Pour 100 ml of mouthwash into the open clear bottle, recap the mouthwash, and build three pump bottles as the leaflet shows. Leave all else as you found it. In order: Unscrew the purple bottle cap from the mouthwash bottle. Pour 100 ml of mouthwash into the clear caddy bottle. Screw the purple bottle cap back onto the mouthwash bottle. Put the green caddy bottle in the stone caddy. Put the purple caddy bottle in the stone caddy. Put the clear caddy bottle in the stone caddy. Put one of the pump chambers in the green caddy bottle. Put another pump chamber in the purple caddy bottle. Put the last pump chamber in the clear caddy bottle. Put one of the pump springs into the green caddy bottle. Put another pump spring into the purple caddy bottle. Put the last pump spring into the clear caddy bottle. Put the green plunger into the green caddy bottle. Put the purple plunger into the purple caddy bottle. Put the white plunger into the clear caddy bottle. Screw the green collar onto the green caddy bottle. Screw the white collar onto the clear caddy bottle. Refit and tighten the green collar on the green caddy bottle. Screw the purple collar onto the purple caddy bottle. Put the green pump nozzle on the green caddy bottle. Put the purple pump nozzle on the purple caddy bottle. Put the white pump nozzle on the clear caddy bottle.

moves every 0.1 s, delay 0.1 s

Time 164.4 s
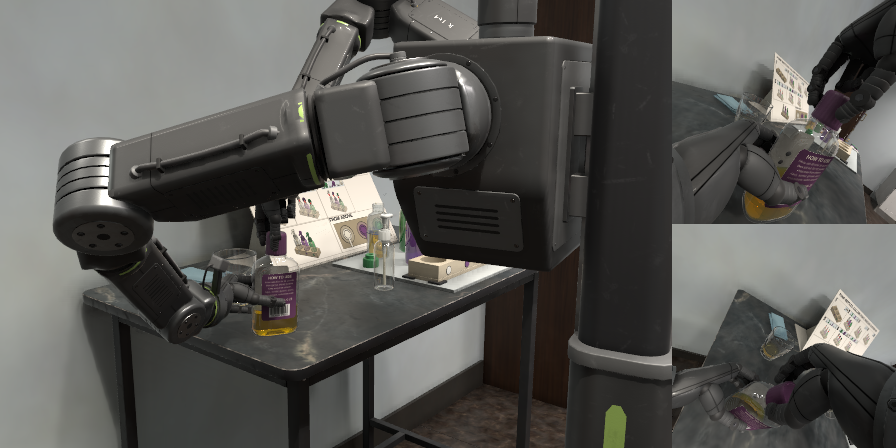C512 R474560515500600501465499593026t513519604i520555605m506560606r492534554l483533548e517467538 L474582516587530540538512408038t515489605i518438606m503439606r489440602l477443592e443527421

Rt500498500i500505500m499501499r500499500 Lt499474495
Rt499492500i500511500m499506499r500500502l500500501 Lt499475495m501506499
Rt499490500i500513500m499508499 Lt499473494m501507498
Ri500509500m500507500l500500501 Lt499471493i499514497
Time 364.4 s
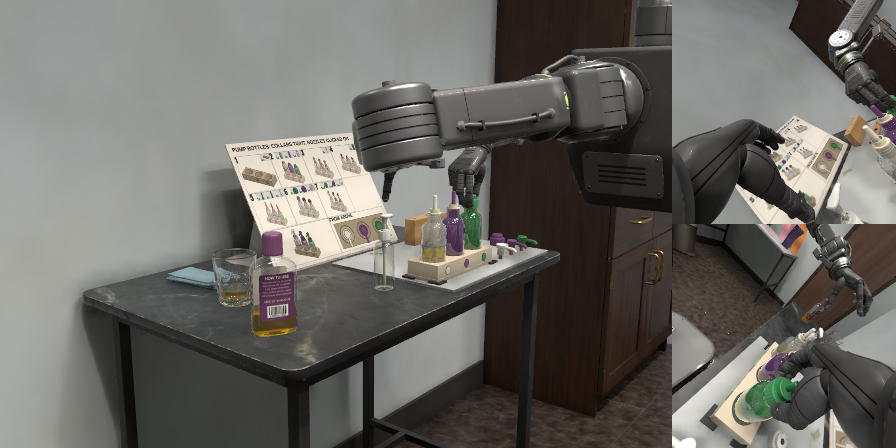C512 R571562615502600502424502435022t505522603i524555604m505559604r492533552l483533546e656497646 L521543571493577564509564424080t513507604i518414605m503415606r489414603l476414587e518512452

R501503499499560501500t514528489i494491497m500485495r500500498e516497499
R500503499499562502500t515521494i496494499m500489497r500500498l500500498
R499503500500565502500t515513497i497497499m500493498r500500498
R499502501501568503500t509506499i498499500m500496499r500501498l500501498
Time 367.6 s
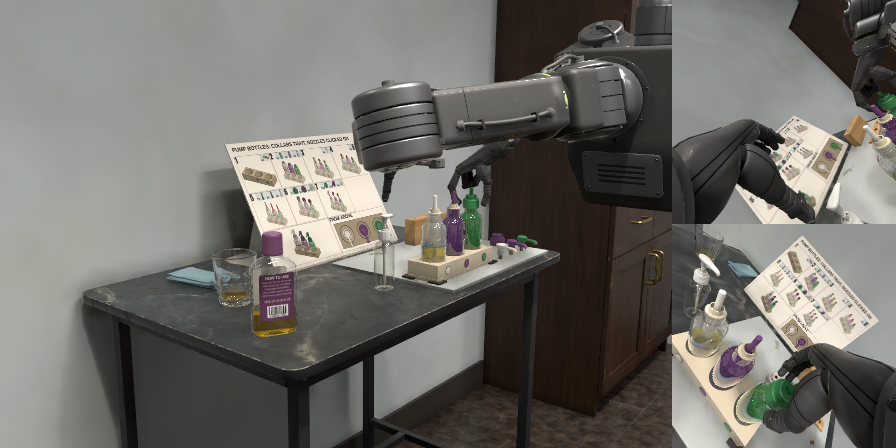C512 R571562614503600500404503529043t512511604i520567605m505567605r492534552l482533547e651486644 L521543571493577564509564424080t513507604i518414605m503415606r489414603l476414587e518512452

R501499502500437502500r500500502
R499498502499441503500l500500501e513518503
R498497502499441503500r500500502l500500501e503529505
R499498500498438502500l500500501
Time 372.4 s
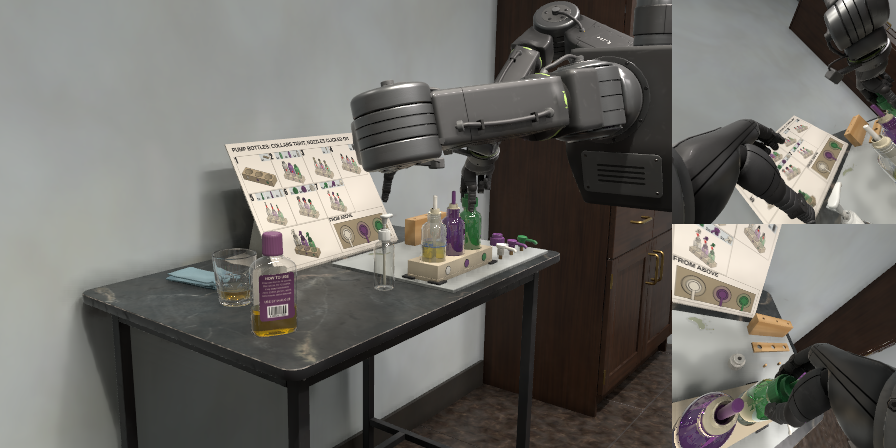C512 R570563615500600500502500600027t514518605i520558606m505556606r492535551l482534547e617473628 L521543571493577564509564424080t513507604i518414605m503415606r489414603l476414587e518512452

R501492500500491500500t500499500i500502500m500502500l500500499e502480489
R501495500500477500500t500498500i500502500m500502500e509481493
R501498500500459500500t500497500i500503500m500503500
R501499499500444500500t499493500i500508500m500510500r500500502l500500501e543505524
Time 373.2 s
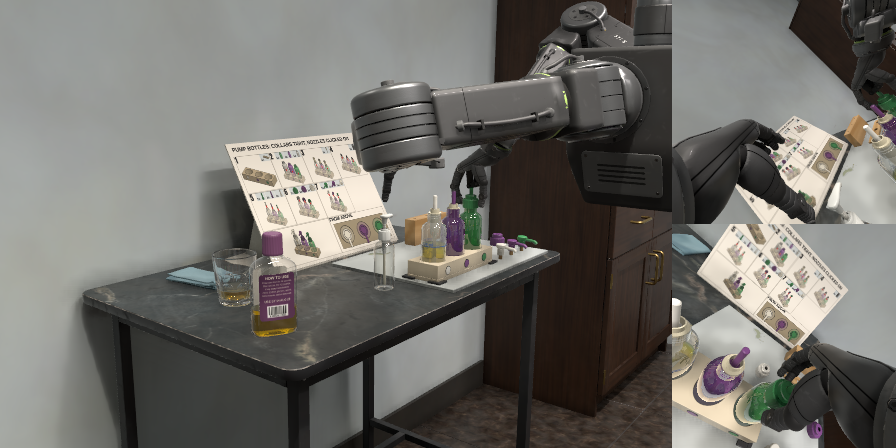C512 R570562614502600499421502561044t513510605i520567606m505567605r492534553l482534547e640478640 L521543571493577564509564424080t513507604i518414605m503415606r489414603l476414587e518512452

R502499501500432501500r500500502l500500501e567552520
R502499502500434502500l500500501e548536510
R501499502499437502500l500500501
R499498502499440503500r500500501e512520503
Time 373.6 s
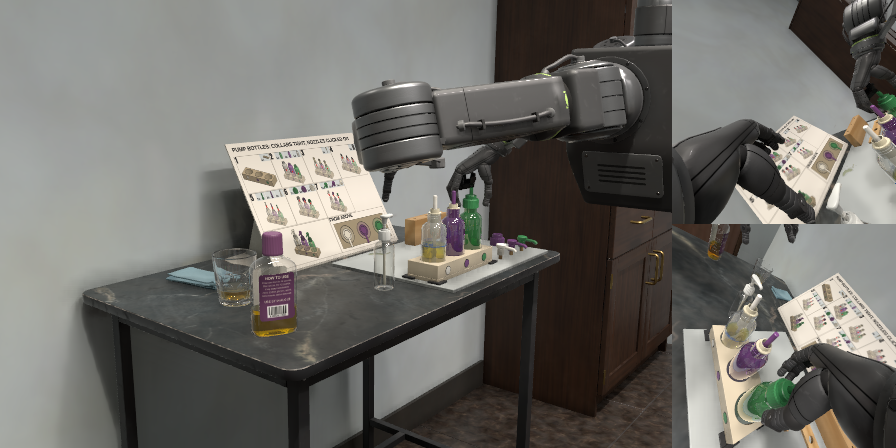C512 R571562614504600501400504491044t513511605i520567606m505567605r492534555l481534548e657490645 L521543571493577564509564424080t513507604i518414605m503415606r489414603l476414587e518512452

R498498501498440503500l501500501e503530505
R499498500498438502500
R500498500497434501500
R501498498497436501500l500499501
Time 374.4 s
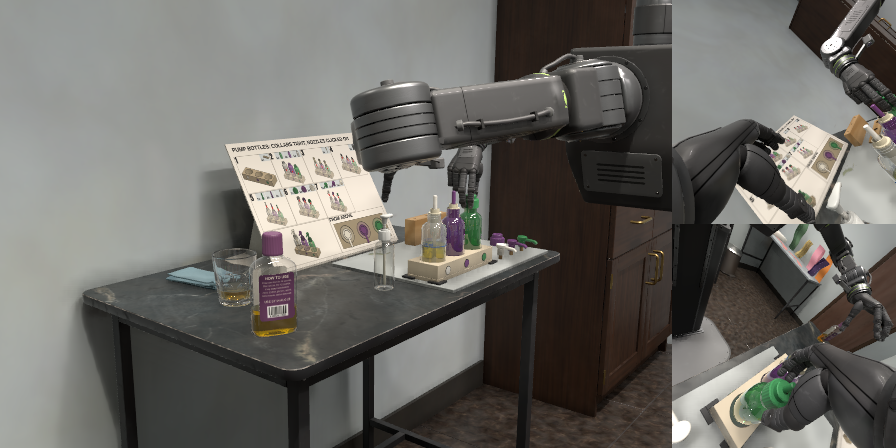C512 R570561615500600501462501408044t513511605i520567606m505567605r492534556l482533550e649503646 L521543571493577564509564424080t513507604i518414605m503415606r489414603l476414587e518512452

hold
hold
R501499500
R501498500500501500500
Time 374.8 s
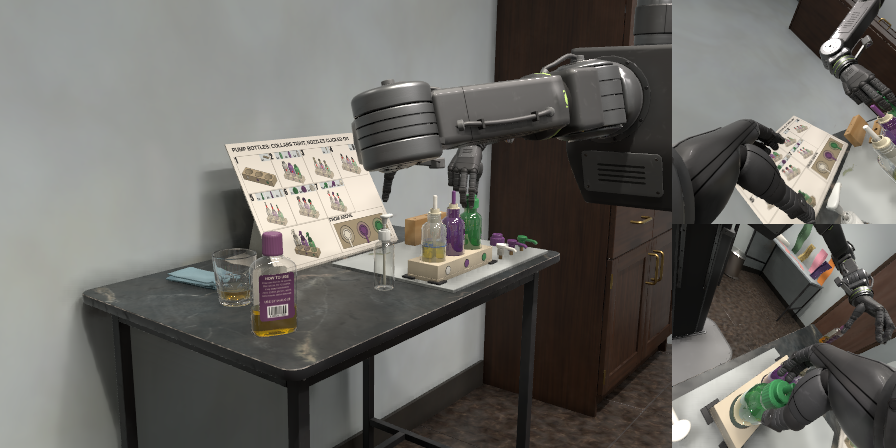C512 R570561615500600500462501407044t513511605i520567606m505567605r492534556l482533550e648503646 L521543571493577564509564424080t513507604i518414605m503415606r489414603l476414587e518512452

R501498500500511500500e507495500
R501499500500523500500
R501499500500541500500
R501499501501555501500e529482498
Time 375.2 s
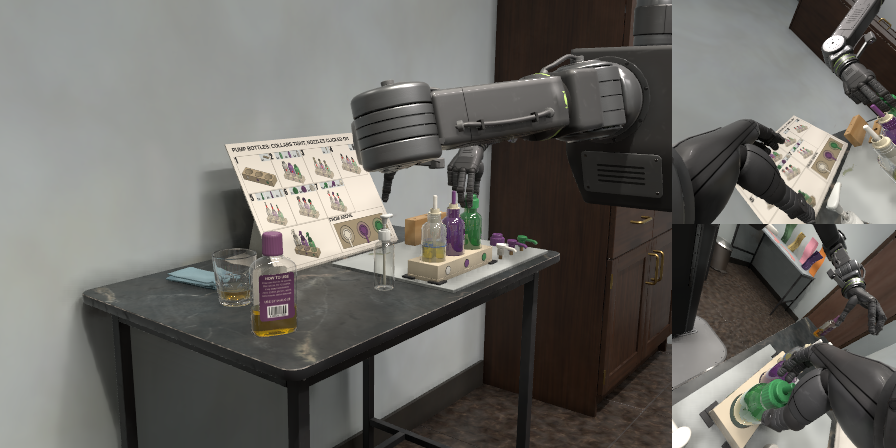C512 R570561615501600501444501417044t513511605i520567606m505567605r492534556l482533550e652501646 L521543571493577564509564424080t513507604i518414605m503415606r489414603l476414587e518512452

R501499500500562501500
R501498498500563502500
R501498497499563502500
R500498497500565502500
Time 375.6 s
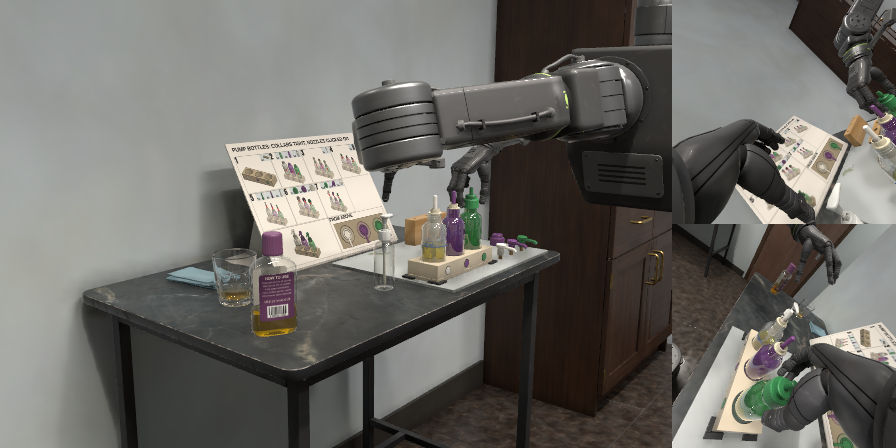C512 R571561615503600501404503472044t513511605i520567606m505567605r492534556l482533550e659495645 L521543571493577564509564424080t513507604i518414605m503415606r489414603l476414587e518512452

R499497499500567503500
R498497500501570504500
R498496500502571504500e451495499
R498497500502572503500e433475491
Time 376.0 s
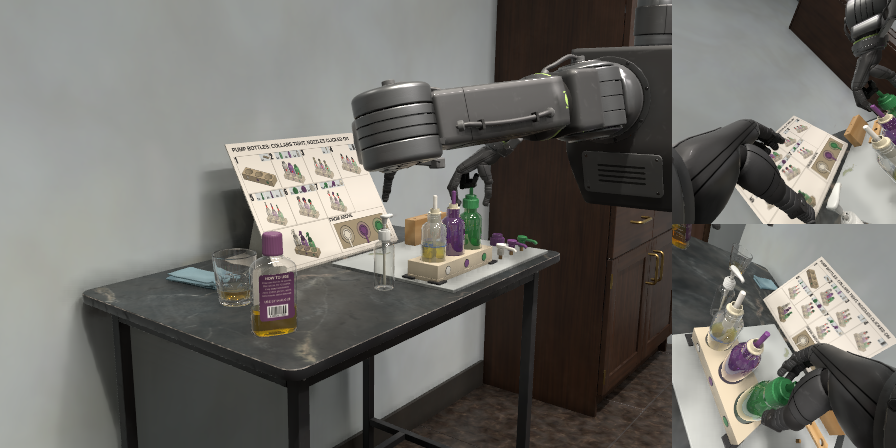C512 R571561615502600499411503545044t513511605i520567606m505567605r492534556l482533550e652497646 L521543571493577564509564424080t513507604i518414605m503415606r489414603l476414587e518512452

R499497501502558502500e437467486
R500498501503537501500
R501498501502518500500
hold
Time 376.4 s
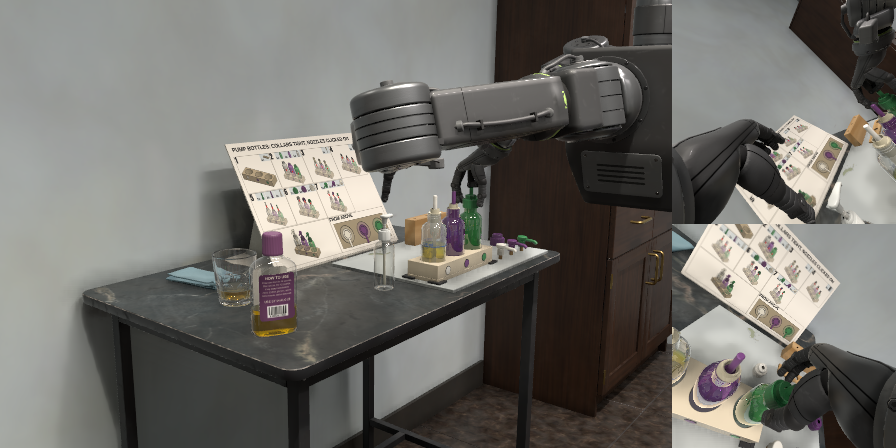C512 R570561615500600500444500583044t513511605i520567606m505567605r492534556l482533550e637489642 L520543571493577564509564424080t513507604i518414605m503415606r489414603l476414587e518512452

hold
hold
Rt500503500i500496500m500496500e498496498
Rt500509500i500494500m500495500
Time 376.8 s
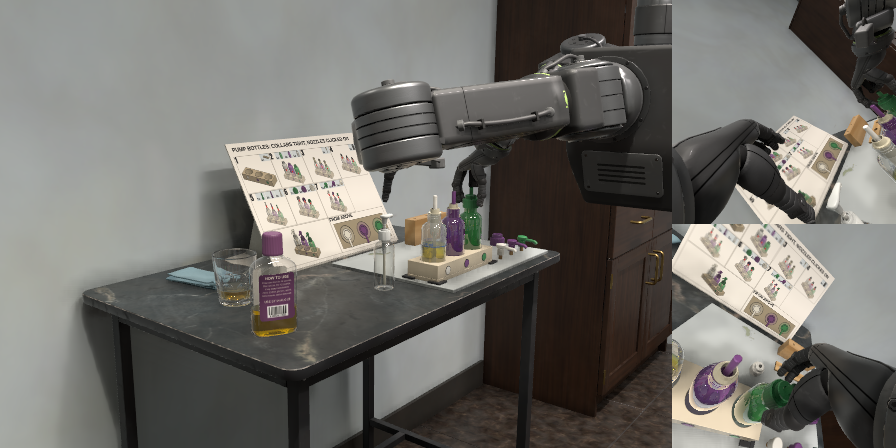C512 R570561615500600500446500584043t513511605i520567606m505567605r492534556l482533550e636488642 L521543571493577564509564424080t513507604i518414605m503415606r489414603l476414587e518512452

Rt500509500m500495500
Rt500505500i500494500m500495500
Rt500506498i499495499m500497499
Rt501521493i498488497m500489496r500500498l501500499
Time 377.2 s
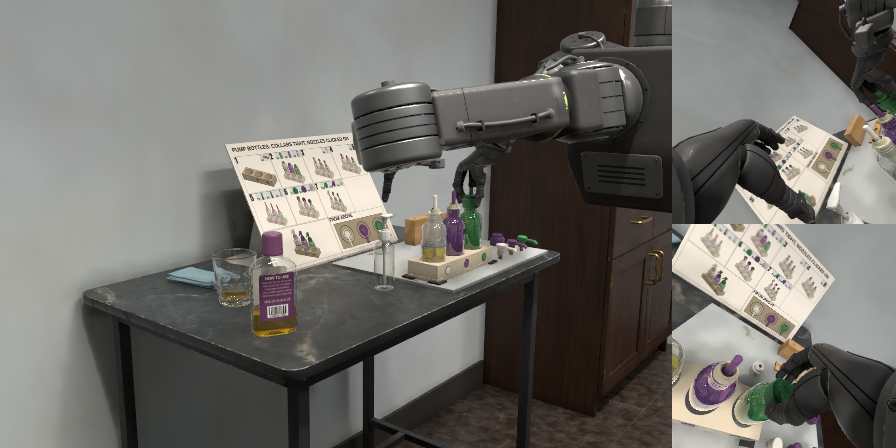C512 R570561615500600500446500584029t513518605i520559606m505561605r492534556l482533550e636487642 L521543571493577564509564424080t513507604i518414605m503415606r489414603l476414587e518512452

R501501500t503534485i498483494m499484493l501500498
R501502500501498500500t504537483i498481494m499481493r500500497e499498500
R501502500501489500500t504535484i498482494l501500498e508497502
R501501500500477500500t504533485r500500498l501500498
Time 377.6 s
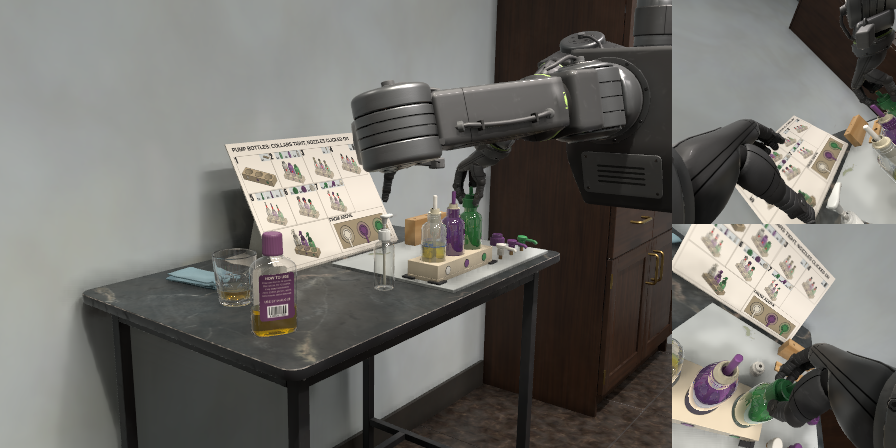C512 R570561615500600501443500582024t513522604i520557605m504560605r492534553l483533548e636487642 L521543571493577564509564424080t513507604i518414605m503415606r489414603l476414587e518512452

R501501500499459500500t503528489i498486496m500485495r500500498
R502501500499444499500t500520494i498490498m501489497r500500498l500500498
R502501500500434500500t498514496i499494498m501493498r500500498l500500498e557517508
R502501500500431500500t496510498i499495499m501495499r500500498e550520506
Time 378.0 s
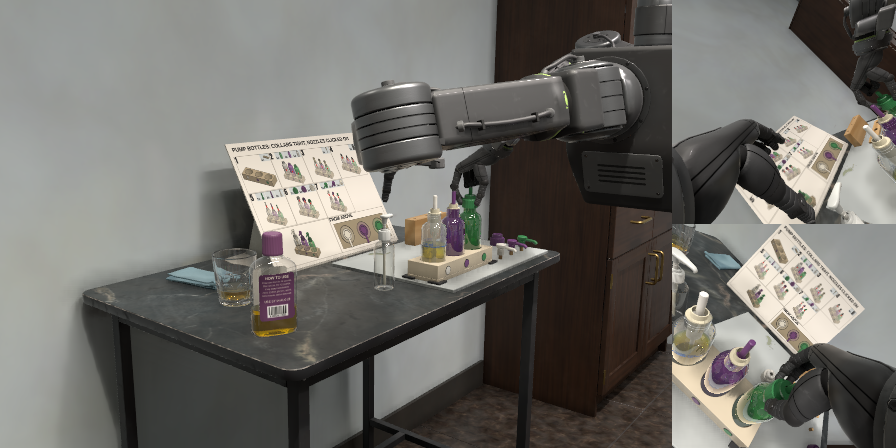C512 R570561615502600500410502543025t515521604i520557605m505559605r492534551l483533545e649488644 L521543571493577564509564424080t513507604i518414605m503415606r489414603l476414587e518512452

R502501500499434501500t496508498i499497499m500497499r500500498l500500498
R501500501499438502500t497506499i500498500m500497500r500501498l500501499e518504500
R500500502499442502500t498506499i500499500m500498500e508514502
R499499501499442502500t499510497i500496499m500495499l500501500
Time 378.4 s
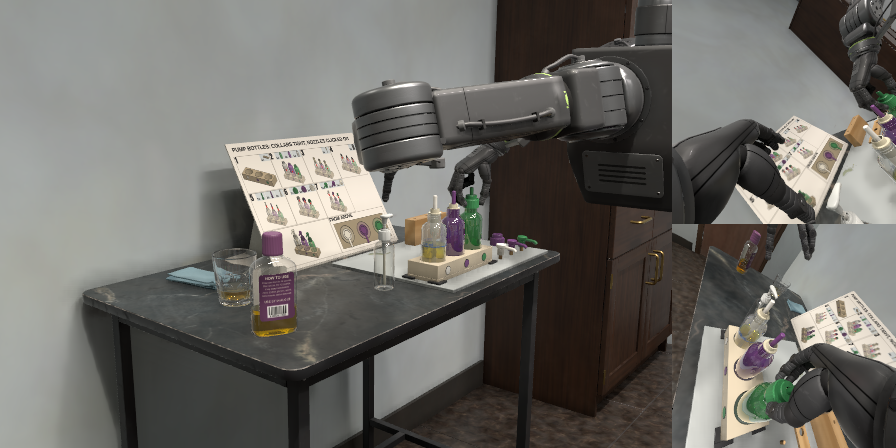C512 R571561615503600501404503473027t513520605i520558605m505560605r492534549l482534544e658491645 L521543571493577564509564424080t513507604i518414605m503415606r489414603l476414587e518512452

R499499500498439502500t500518495i499493498m500491497r500501500
R500499499497434501500t498520494i499491498m500490497r499501499l500501500
R500499498497436501500t499526491i498488497m500487496
R500499497497453502500t500528489i498487496m500486495l500501499
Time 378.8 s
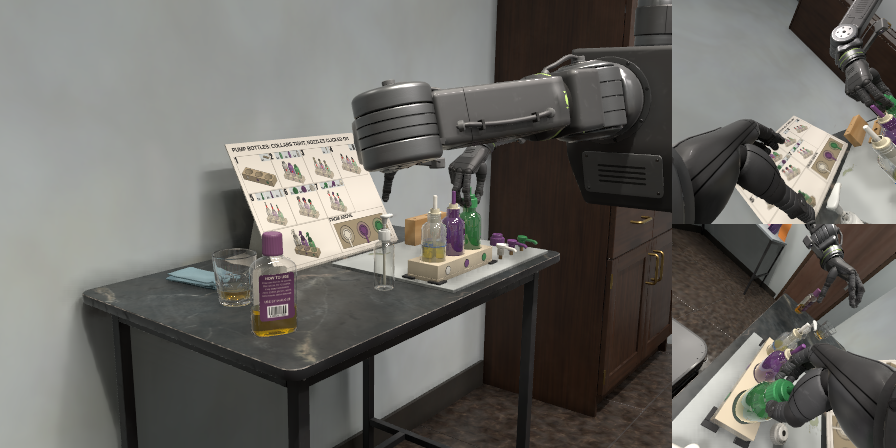C512 R571561615502600502442503419022t513523604i520555605m505559605r491535548l482535544e652500646 L521543571493577564509564424080t513507604i518414605m503415606r489414603l476414587e518512452

R500498498497473502500t501524491i498489497r500501499
Rt500518495i499492498m500489497
R501499499t500513497i499495499m501491498
Rt500509498i499496499m501493498
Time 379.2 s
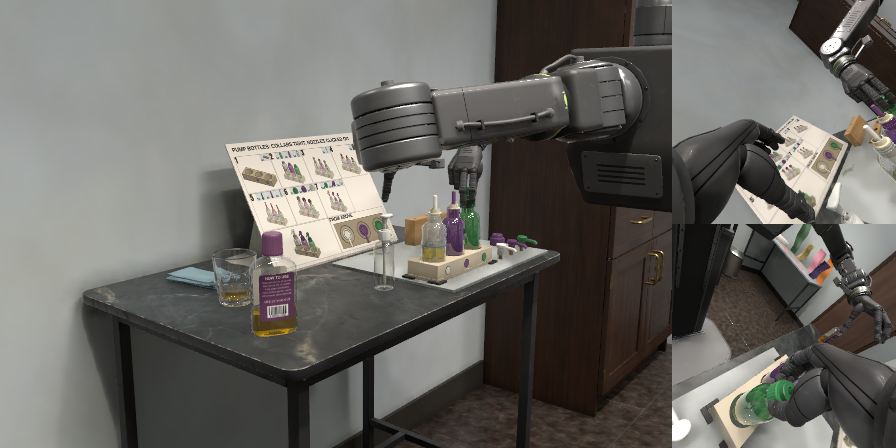C512 R571561615500600500462500407024t512522604i520556605m505561606r491536547l482535543e649502646 L521543571493577564509564424080t513507604i518414605m503415606r489414603l476414587e518512452

Rt500506499i499498500m501494498
Rt500505499i500499500m500495498
R501499500t500504499i499500500m500496498r500499502l500499501
R501497500t501503500m500496499r500499503l500499502
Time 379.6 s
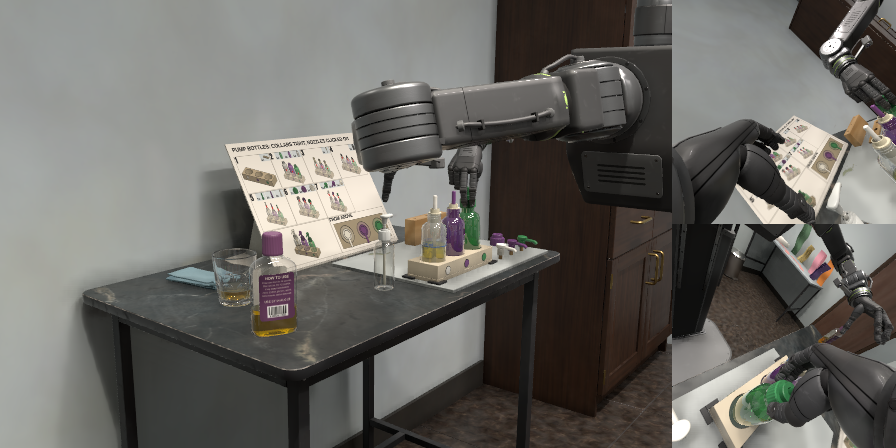C512 R570561615500600500462500407026t511520605i520556605m505561606r491536547l482535543e648502646 L521543571493577564509564424080t513507604i518414605m503415606r489414603l476414587e518512452

R501495500r500499503l500499503
R501494499r500499503
R500495497t501504499
R499497494i501500500m500497499l501499501
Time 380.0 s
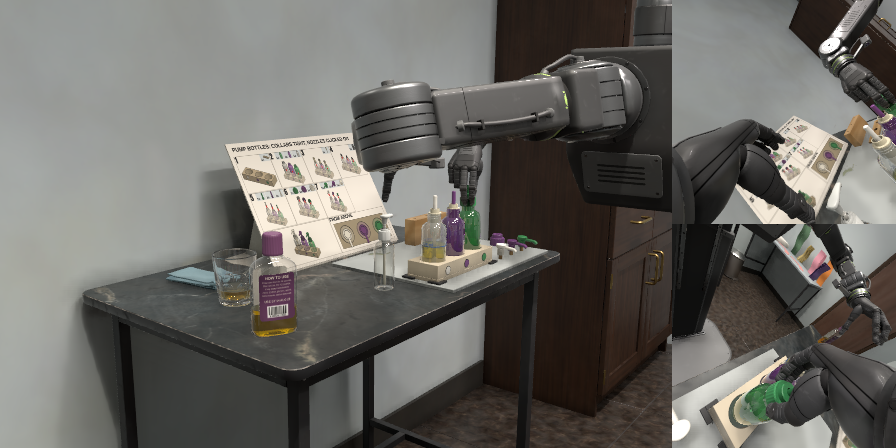C512 R570560615500600500462500407027t512519605i519557605m505561606r491534551l482534546e649502646 L521543571493577564509564424080t513507604i518414605m503415606r489414603l476414587e518512452

R501498494t500503499r500500501l501499501
R504499496r500500501l501500501
R507499500500500500500t500507499i500498500m500495499
R507500504t501511498i499496499m500494498r500500499l500501499
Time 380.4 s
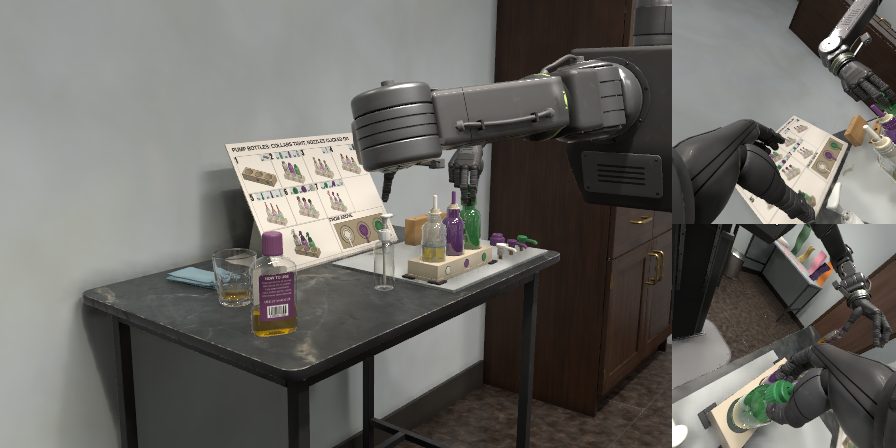C512 R571559613500600500462500407027t512519605i520557606m505561606r492534552l482533547e649501646 L521543571493577564509564424080t513507604i518414605m503415606r489414603l476414587e518512452

R504500507t501513498m500493498r500500498l500500498
R500500508t501509498i499497499m500494498l500500498
R496500506t501507498i500499499m500495498r500500498l500500498
R493500503t500505499i500499500r500501498
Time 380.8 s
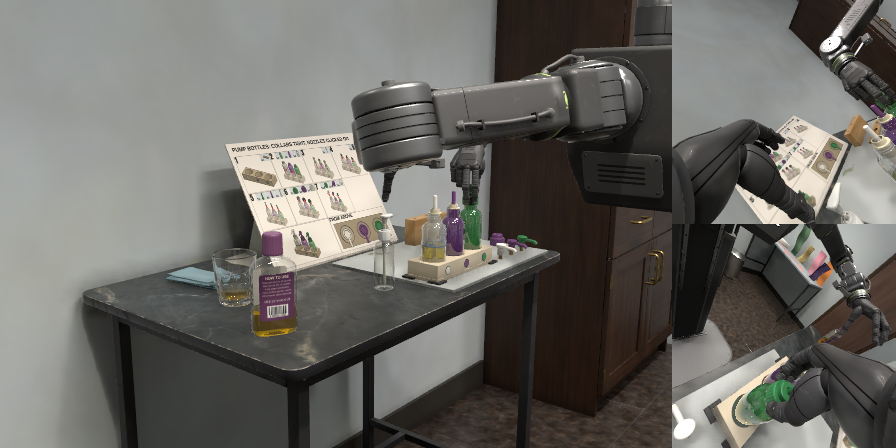C512 R571559616500600500462500407026t513520605i520557605m505560606r492534550l482534545e650502646 L521543571493577564509564424080t513507604i518414605m503415606r489414603l476414587e518512452

R493500499t500504499m500496499r500501500l500501500
R494500495t500507499i499498500m500495499l500500501
R498500492501500500500t501511498i499497499m500493498r500501500
R502499491t500510498r500500499l500500499e496496499
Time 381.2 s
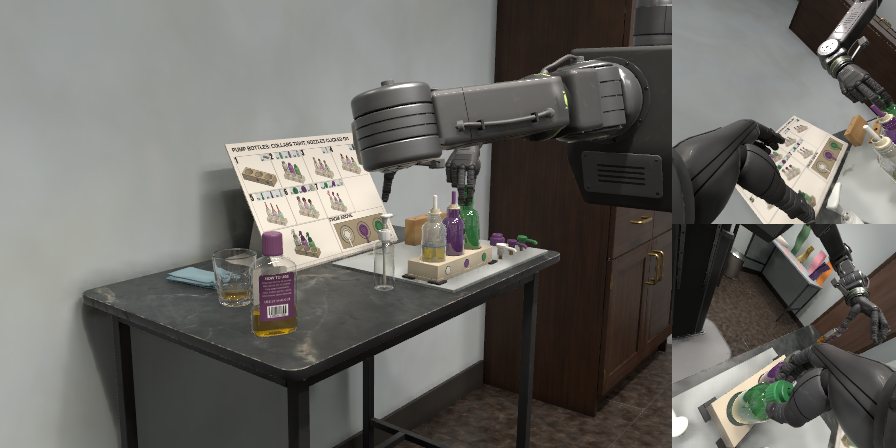C512 R569560615500600500462500407026t513520605i520557605m506560606r492535550l482534545e647502646 L521543571493577564509564424080t513507604i518414605m503415606r489414603l476414587e518512452

R504500494t500508498i500498499m500495498r500500498
R505500500t500506499i500499500r500500499
R505501503l501500500
Rt500509499i500497500m499493498
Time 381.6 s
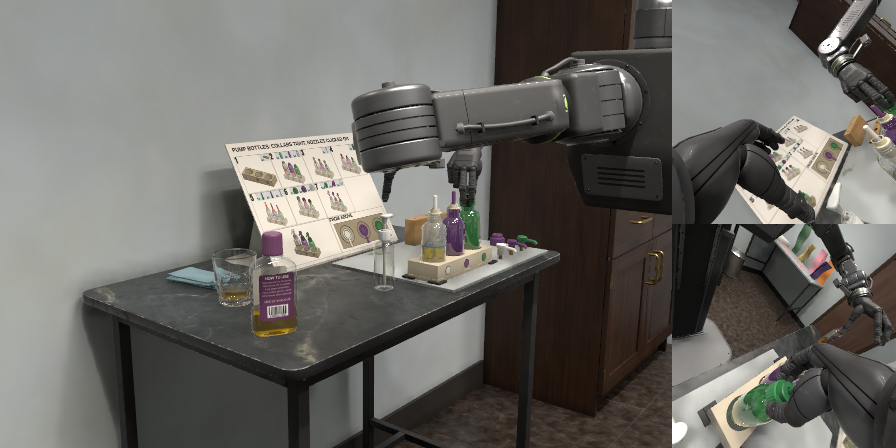C512 R570560614500600501462501407027t513520605i520557605m506561605r492535548l482534544e648501646 L521543571493577564509564424080t513507604i518414605m503415606r489414603l476414587e518513452

Rt501512497i499496499m499492497
Rt500509498i500498499m500494498r500500499l500501499
R501499500t500506499m500495499
Rt500504499i500499500m500496499r500500501l500500501
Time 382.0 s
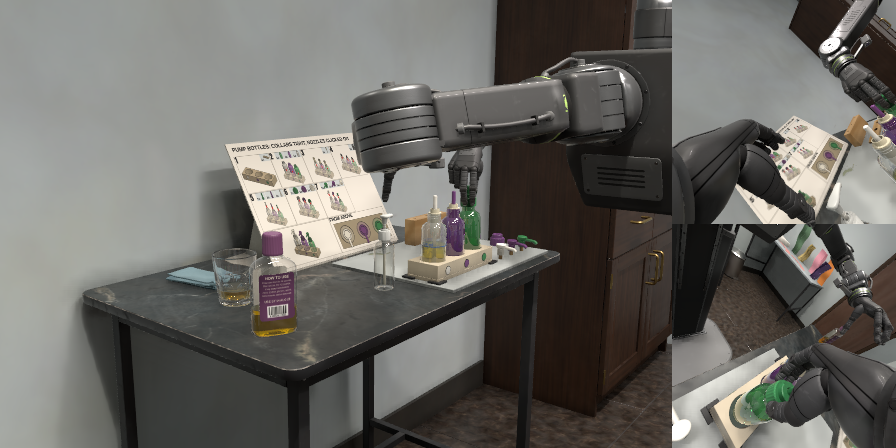C512 R571560615500600501462501407026t513520605i520557605m505560605r492536548l482535543e648501646 L521543571493577564509564424080t513507604i518414605m503415606r489414603l476414587e518513452

Rt500506499m500495499
Rt500507498m500494498
R501501500t500512497i499496499m500492497
R501502500r500500499l500500499
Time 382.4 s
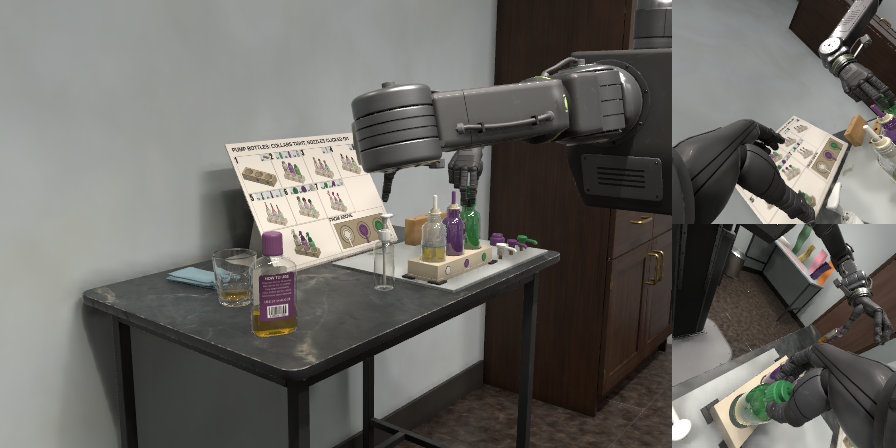C512 R571560615500600500462501407026t513520604i520557605m505560605r492536549l482534545e648501646 L521543571493577564509564424080t513507604i518414605m503415606r489414603l476414587e518513452

R501504499t500513497i499495499m500492497r500500498
R501505499500501500500t501515496m500491497l500501498
R500504499500510500500t501516496i499495499
R500503500500522500500t501517496i499495499m500490497r500501499
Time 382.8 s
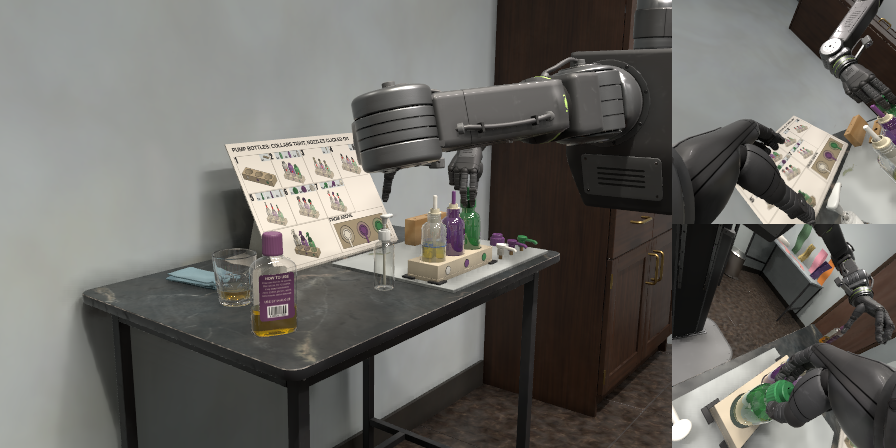C512 R571561615500600501460501408025t513520604i520556605m505560605r492535548l482535543e649502646 L521543571493577564509564424080t513507604i518414605m503415606r489414603l476414587e518513452

R500503500500539500500t501518495i499494498e524492500
R500503501500554500500t502520494i499493498m500489496
R501503501500561501500t504519495i499495499e524476496
R501503500500562501500t507518495e520484497
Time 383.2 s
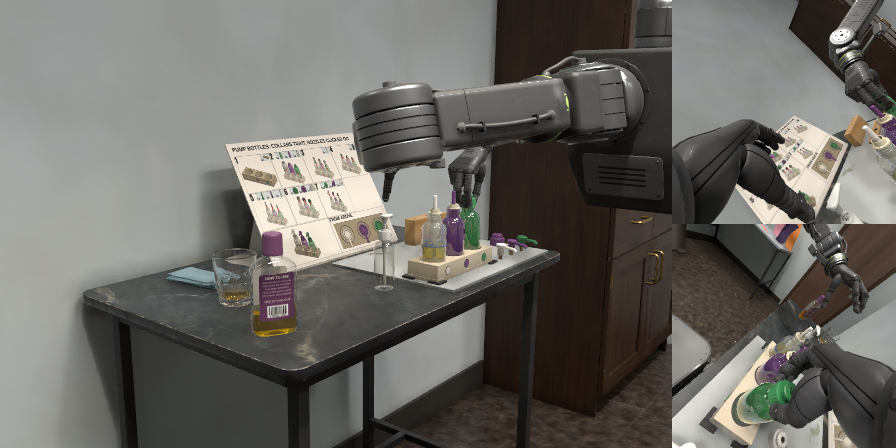C512 R571562615502600502421503439024t507521604i520554604m506560604r492536547l482535543e656498646 L521543571493577564509564424080t513507604i518414605m503415606r489414603l476414587e518512452

R501503499499562502500t510518496i499497500e515501499
R500502499499565502500t508515496i500499500m499491498
R499500500500569503500t503509498i500499499m499493499
R498499501501572503500t498504500m499495500e471508503
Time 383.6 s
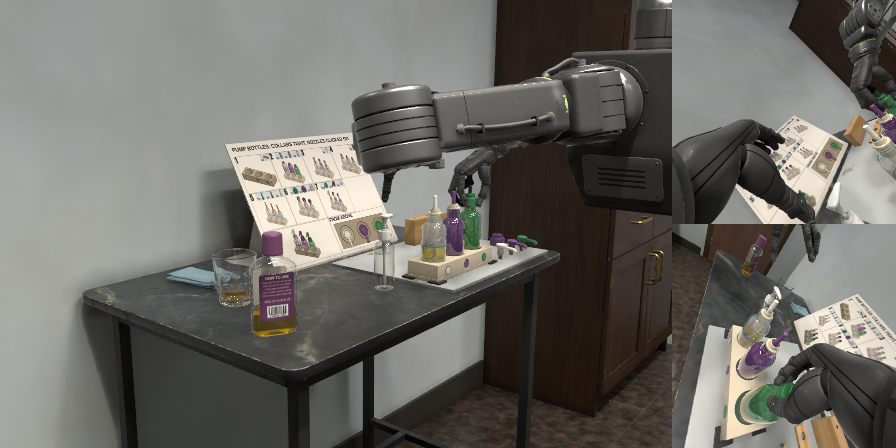C512 R571562614504600500400504503015t517527603i519551604m507558604r492537546l482535543e658498646 L521543571493577564509564424080t513507604i518414605m503415606r489414603l476414587e518513452

R498499502502573504500t497500500i500502500m498496500e453498500
R499500501502572503500i500503501m499498500r500499502l500499501e436478493
R500500500502572502500t498501499i500504501m499499500r500498503l500499502e421450479
R501500500502572501500m500499500l500499503e413430462
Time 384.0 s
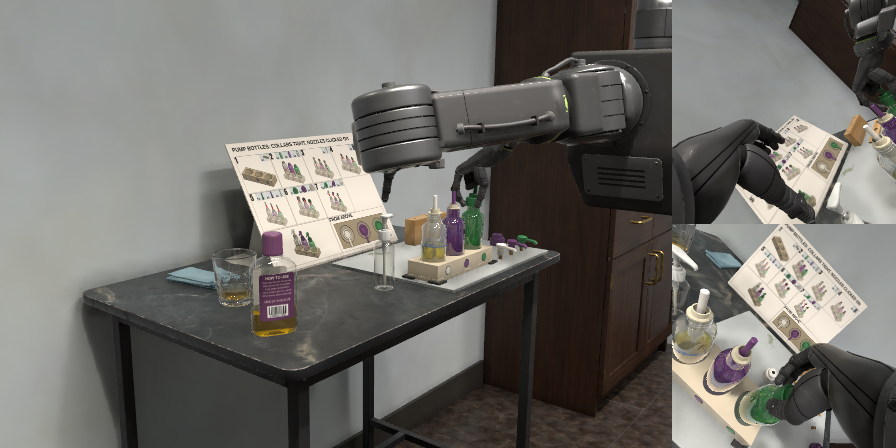C512 R570562614502600498432503573021t514522604i519553604m505558605r492536547l482535544e642493644 L521543571493577564509564424080t513507604i518414605m503415606r489414603l476414587e518513452

R502499502503572500500t500503500m500499500r500499504e415428448
R503498503504572499500t499501500i501501501l501499502e423437440
R503497503504561500500r500499503l501499502e442455446
R502497502503540500500
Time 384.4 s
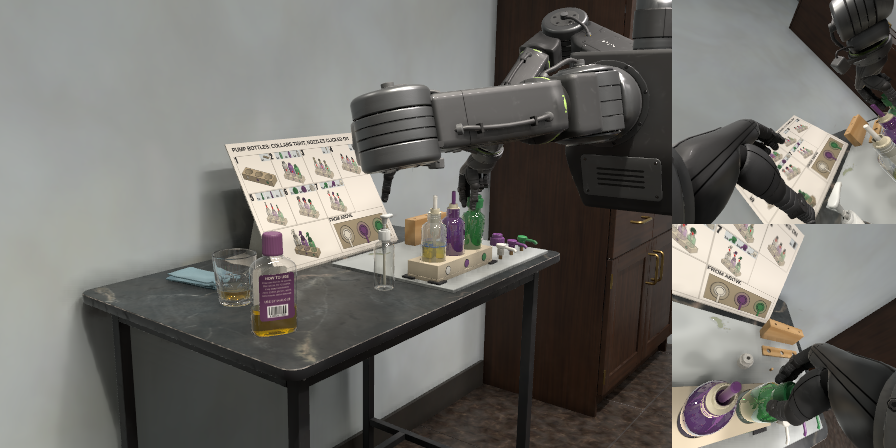C512 R570563615501600499501501600023t513522604i520555605m506560605r492535551l482533546e618473628 L520543571493577564509564424080t513507604i518414605m503415606r489414603l476414587e518513452

hold
Rr500500501l500500501
Rt499502500
Rr500500501l500500501
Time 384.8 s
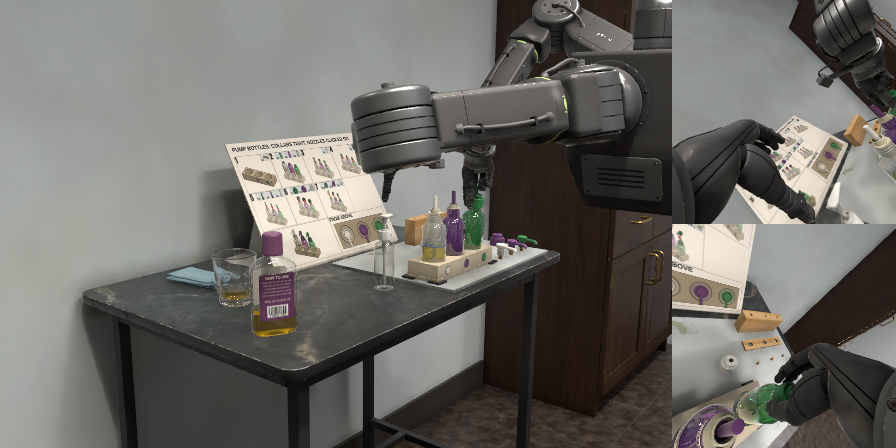C512 R571562615500600500519500598024t513521605i520555605m506560606r492534553l482533548e614470624 L521543571493577564509564424080t513507604i518414605m503415606r489414603l476414587e518513452

Rr500500501
hold
Rr500500501
R502498500t500501500m500499500e498497497
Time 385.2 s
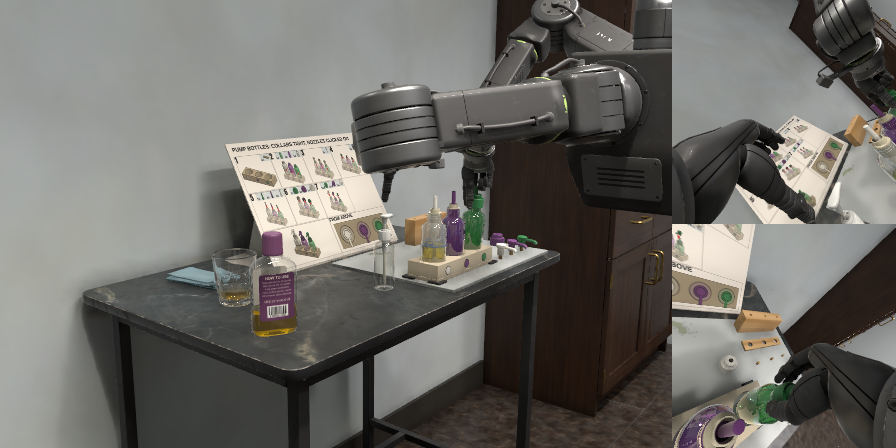C512 R570562615500600500519500598024t513521605i520555605m506560606r492534553l482533548e614470623 L521543571493577564509564424080t513507604i518414605m503415606r489414603l476414587e518513452

R502495500t500499500m500499500r500500499e499492494
R501494500500497500500i500501500m500501500r500500499e500487491
R501495500500491500500t500498500i500502500m500502500e502487491
R501497500500477500500t500498500i500503500m500503500e510488497
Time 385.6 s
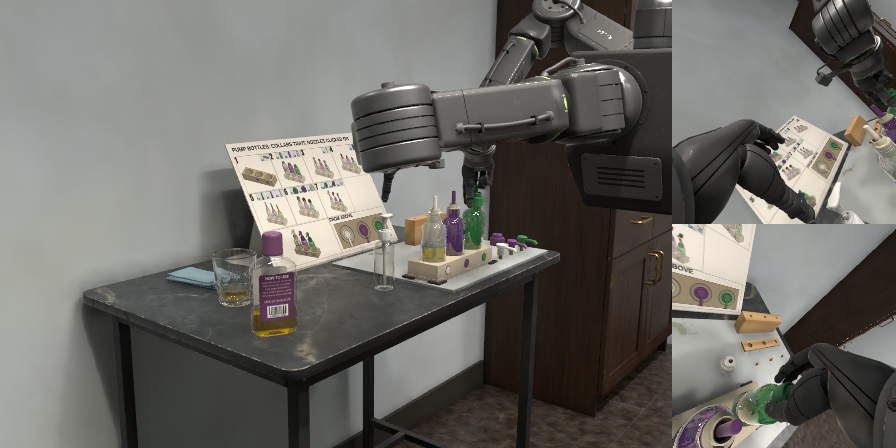C512 R570561615500600500516500599027t514520605i520556605m506561606r492534553l482533548e614467621 L521543571493577564509564424080t513507604i518414605m503415606r489414603l476414587e518513452

R501498500500458500500t500497500i500504500m500503500e523493510
R502499500500443500500t499492500i500510500m500507500r500500501l500500501e538501524
R502500499499434500500m500505499r500500502e556519542
R502500498499431500500m500503499e571539553
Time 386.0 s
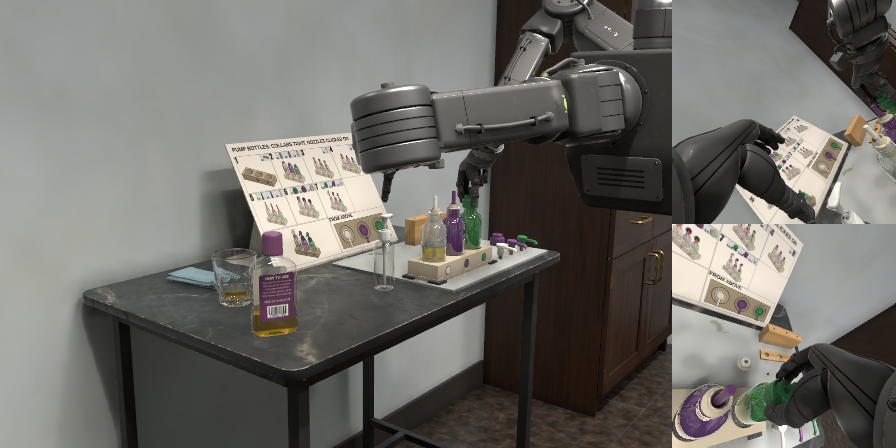C512 R570561615501600500463501593040t513513605i520565605m506567606r492534554l482533549e624466627 L521543571493577564509564424080t513507604i518414605m503415606r489414603l476414587e518513452

R502500499500430501500l500500501e582554553
R502499500500430501500r500500501e584562544
R502499501500429502500e577558530
R502499502500432502500e561549518
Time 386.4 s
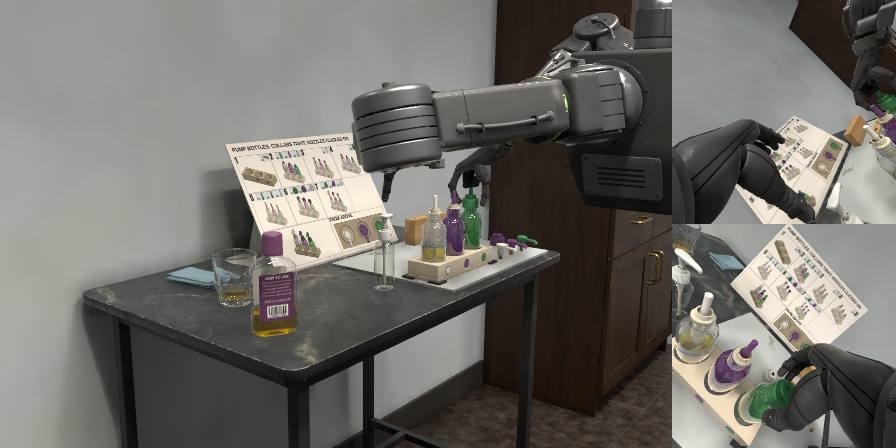C512 R570561614503600499408503540044t513511605i520567605m506568605r492534555l482533550e648483642 L521543571493577564509564424080t513507604i518414605m503415606r489414603l476414587e518513452

R502499502500436502500e542531509
R500498502500440503500e522521504
R499498502499442503500e509526504
R498498501498442502500
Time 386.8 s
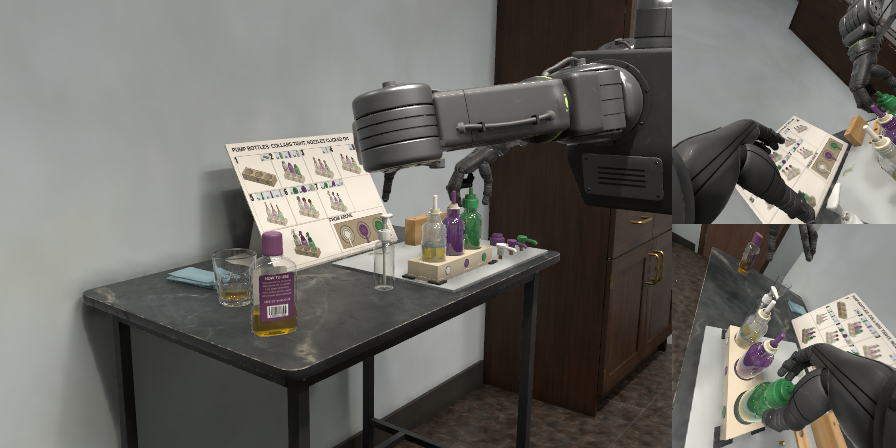C512 R571561615503600502404503472044t513511605i520567605m506568605r492534555l482533550e658492645 L521543571493577564509564424080t513507604i518414605m503415606r489414603l476414587e518513452

R499498500498440501500m499499500
R500498499497435501500
R500498497497445502500
R500498497497464502500
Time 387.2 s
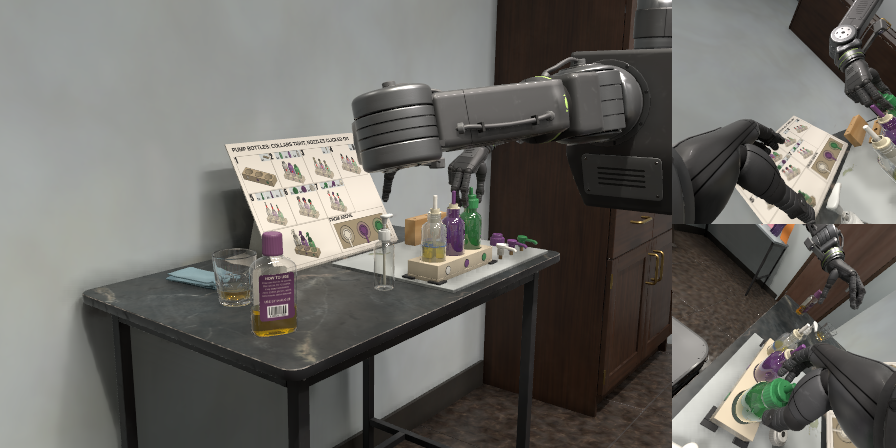C512 R571561615501600502442502419044t513511605i520567605m505567605r492534555l482533550e653501646 L521543571493577564509564424080t513507604i518414605m503415606r489414603l476414587e518513452

hold
hold
hold
hold
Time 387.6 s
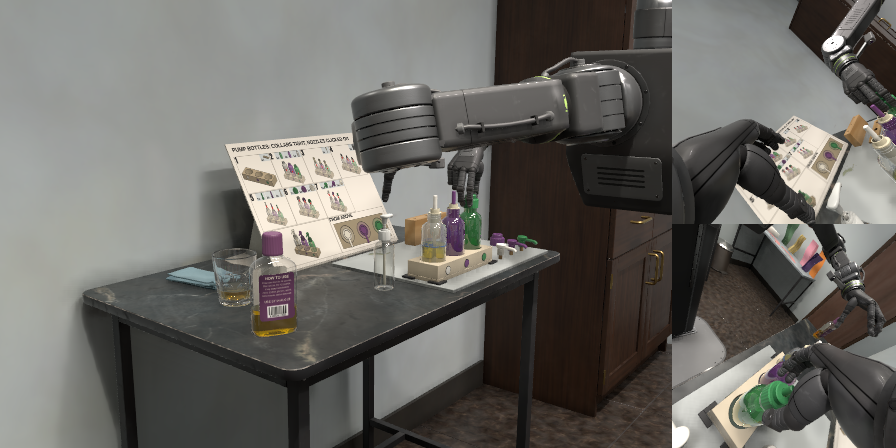C512 R570561615500600500455500411043t513511605i520567605m505567605r492534555l482533550e650502646 L521543571493577564509564424080t513507604i518414605m503415606r489414603l476414587e518512452

R501500501t500503499i500497500m500497500
Rt500509499i500495500m500491500
Rt500505500i500495500m500495500
Rt500504500i500495500m500495500
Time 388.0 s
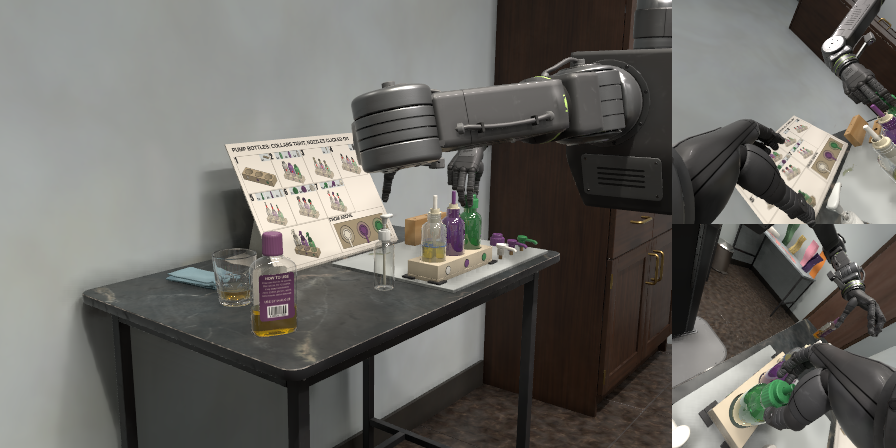C512 R570561615500600500455500411032t513517604i520563605m505561605r492534555l482533550e650502646 L521543571493577564509564424080t513507604i518414605m503415606r489414603l476414587e518513452

R501500500t500503500i500495500m500497500
R501502500t500504500i500496500
R501504500t501509498i499496499m500496498
R501505500500502500500t503531489i498486496m500486494r500500498l500500498
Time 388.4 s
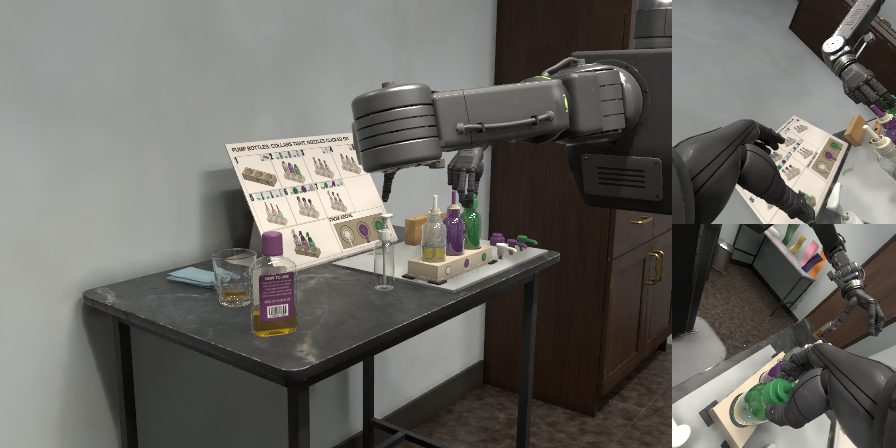C512 R570561615500600500455500411029t513518605i520559605m505559605r492534555l482533550e650503646 L521543571493577564509564424080t513507604i518414605m503415606r489414603l476414587e518512452

R501505500500510500500t506546474i497477491m499478489
R501504500500522500500t507548470i497474489m499476488r500500497l501500498
R501504500501539500500t507547470i497473488m501474487l501501498e522488499
R500504501501554500500t506544473i497474489m503475488r500500498e522479497
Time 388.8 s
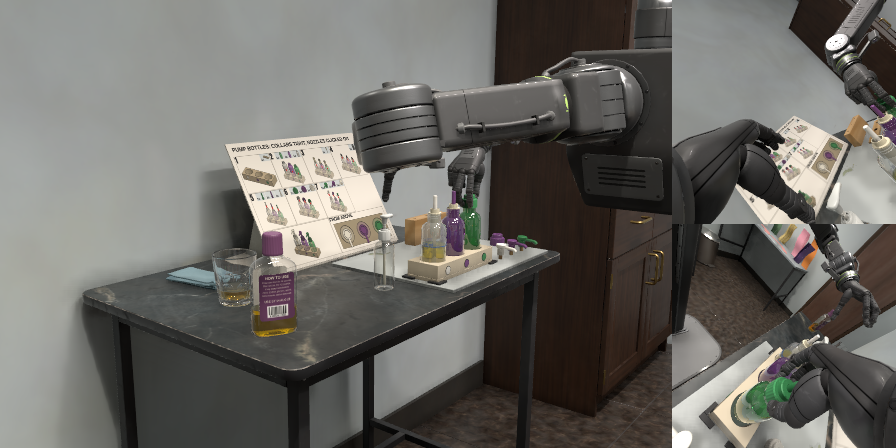C512 R571562615500600501438501422024t512521604i519558605m504558604r492534552l482533548e654502646 L521543571493577564509564424080t513507604i518414605m503415606r489414603l476414587e518513452

R501504500500561500500t506540478i498478492m500478491r500500498l500500498e519476496
R501504499499561501500t509535484i499483494m500482493r500500498l500500498e516492498
R501504499499562501500t514529490i499491498m500486496r500500498e507506500
R500503501499565502500t517521495i499497500m503490498r500500498l500500498
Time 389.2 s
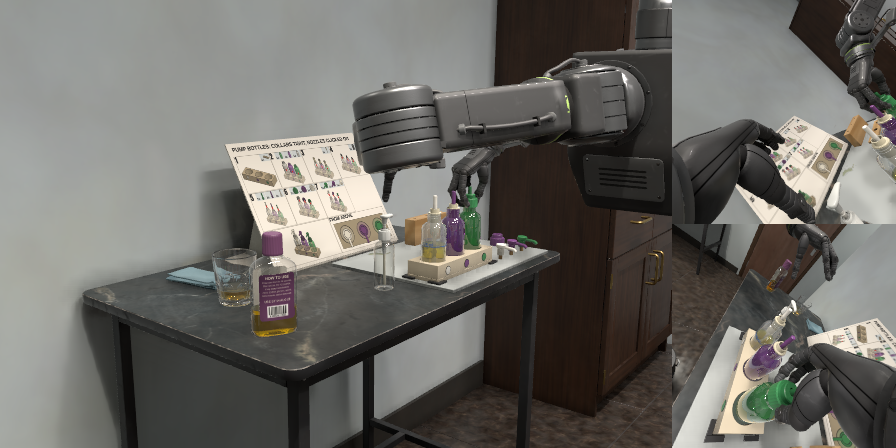C512 R571562615503600501403503476023t502521603i521553604m504559604r492534550l482534545e659497646 L521543571493577564509564424080t513507604i518414605m503415606r489414603l476414587e518513452

R499503502500569503500t517513498i498500500m501493499r500501498
R499501501501570503500t503509499i499495499m501493499r500501498l500501498e466510502
R499501500501571503500t498507499i499494499m501495499e447494498
R499501499501570502500m501495500r500501499l500501500e431469490
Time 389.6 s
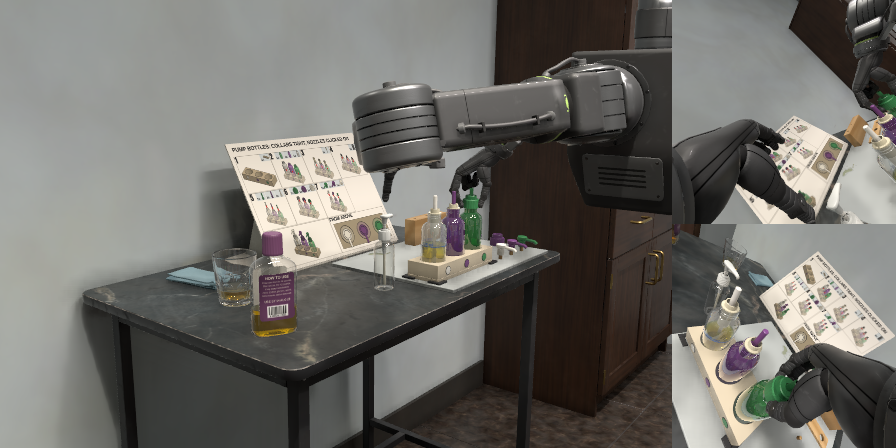C512 R571563615502600499413502549026t510520604i521557605m505558605r492535548l482535543e652500646 L521543571493577564509564424080t513507604i518414605m503415606r489414603l476414587e518513452

R499502499502570501500t500510498e416441475
R501502501503569500500t503510499m500494499r500501500e412427458
R502502502503570500500t505508500i499497500r500500501e417430447
R503501502503570499500t509506500i499498500l500499501e427442441
